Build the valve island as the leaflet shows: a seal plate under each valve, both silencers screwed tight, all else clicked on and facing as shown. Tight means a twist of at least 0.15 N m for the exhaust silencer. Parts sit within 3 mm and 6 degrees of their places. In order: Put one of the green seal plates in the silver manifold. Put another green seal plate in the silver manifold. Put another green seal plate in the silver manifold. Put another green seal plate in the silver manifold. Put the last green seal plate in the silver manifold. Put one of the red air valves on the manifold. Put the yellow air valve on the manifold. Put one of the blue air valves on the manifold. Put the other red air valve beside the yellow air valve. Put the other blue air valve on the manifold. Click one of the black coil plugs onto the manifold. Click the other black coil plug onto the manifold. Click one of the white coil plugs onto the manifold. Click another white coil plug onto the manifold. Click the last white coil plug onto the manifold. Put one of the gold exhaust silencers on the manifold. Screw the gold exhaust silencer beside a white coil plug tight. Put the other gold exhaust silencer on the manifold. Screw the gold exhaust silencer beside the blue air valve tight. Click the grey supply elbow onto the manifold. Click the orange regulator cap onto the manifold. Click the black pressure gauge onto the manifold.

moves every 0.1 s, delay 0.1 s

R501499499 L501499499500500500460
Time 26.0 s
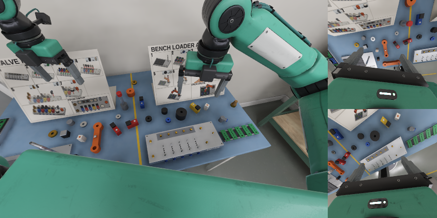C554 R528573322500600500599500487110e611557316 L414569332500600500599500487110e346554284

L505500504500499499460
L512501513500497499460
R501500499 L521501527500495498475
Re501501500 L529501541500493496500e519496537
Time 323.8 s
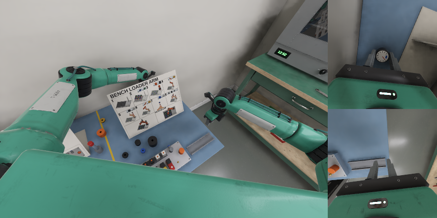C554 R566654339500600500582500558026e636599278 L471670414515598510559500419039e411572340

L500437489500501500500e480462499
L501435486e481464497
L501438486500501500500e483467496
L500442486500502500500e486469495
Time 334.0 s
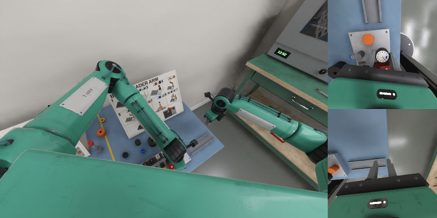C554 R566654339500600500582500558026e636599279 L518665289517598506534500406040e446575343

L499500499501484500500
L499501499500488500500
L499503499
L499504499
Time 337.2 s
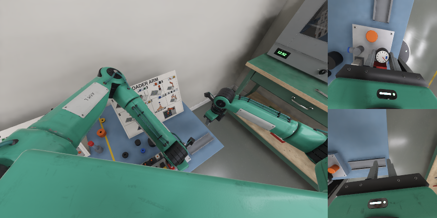C554 R566654339500600500582500558026e636599279 L518666289516598510551500414040e445580342

L499505500
L500505500
L500505499
L499506499
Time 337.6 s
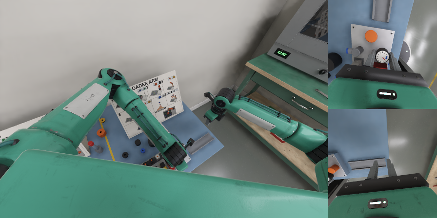C554 R566654340500600500582500558026e636599279 L518669289516598510550500413040e445581342

R499499499 L498505499
L498505499
L498505499
L498507499
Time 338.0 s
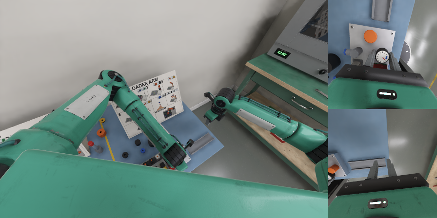C554 R566654340500600500582500558026e636599279 L518670289517598510550500413040e445583341

L498509499
L499499500500500500500
L499499499
hold
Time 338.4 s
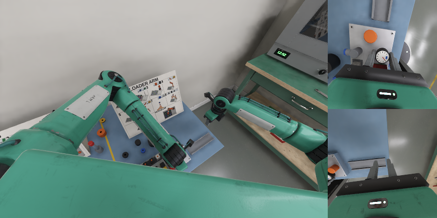C554 R566654340500600500582500558026e636599279 L518670289517598510550500413040e445583341

hold
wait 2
L498498499
L498497499
hold
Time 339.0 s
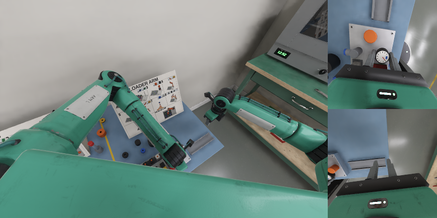C554 R566654339500600500582500558026e636599279 L518670289517598510550500413040e444583341

hold
L499499499
hold
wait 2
L499499499500500500514
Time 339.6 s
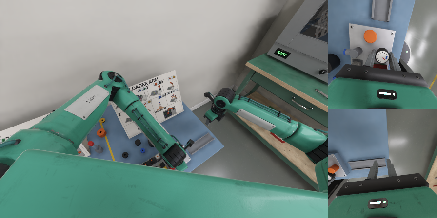C554 R566654339500600500582500558026e636599279 L518670289517598510550500413040e445583341

L498498499500500500505
hold
hold
L499499499
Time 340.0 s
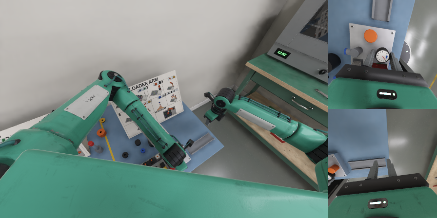C554 R566654339500600500582500558026e636599279 L518670289517598510550500413045e445583341

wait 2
L500498499
L500494499
L499485499
L497472500499500501516
L492457501498500503500e495466508
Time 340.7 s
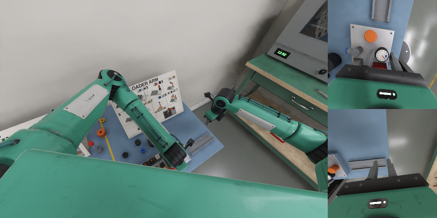C554 R566654339500600500582500558026e636599279 L518666289517598510550500413045e444579342

L486448501497500505500e492456509
L479448502496500508500
L477454503495500509500
L481464503495500508500
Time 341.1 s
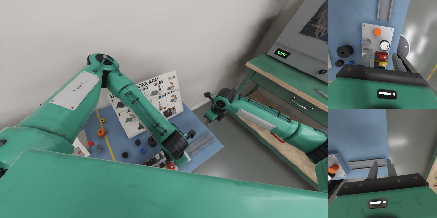C554 R566654339500600500582500558026e636599279 L512645290508600505550500413061e439561345

L487475502496500506500
L492485501498500504500
L495492500
L497497499500500501500
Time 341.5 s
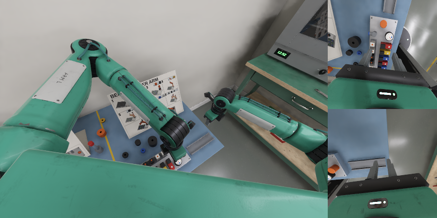C554 R566654339500600500582500558026e636599279 L507635291501600500550500413061e436555345

L498499499
hold
hold
hold
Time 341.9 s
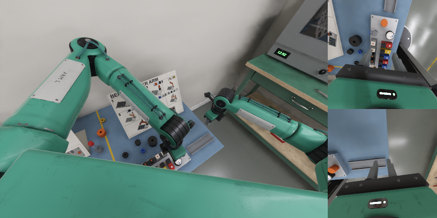C554 R566654339500600500582500558026e636599279 L507635291500600500550500413061e436555345

hold
hold
hold
hold
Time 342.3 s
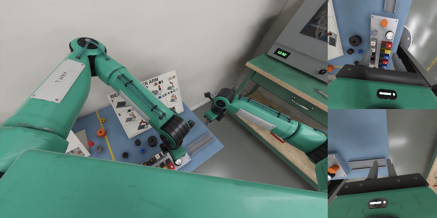C554 R566654339500600500582500558026e636599279 L507635291500600500550500413061e436555346

hold
hold
hold
hold
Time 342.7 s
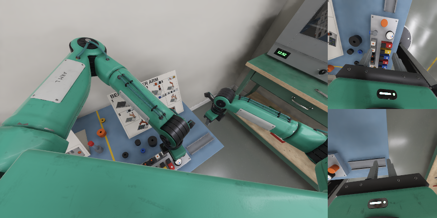C554 R566654339500600500582500558026e636599279 L507635291500600500550500413061e436555346

done
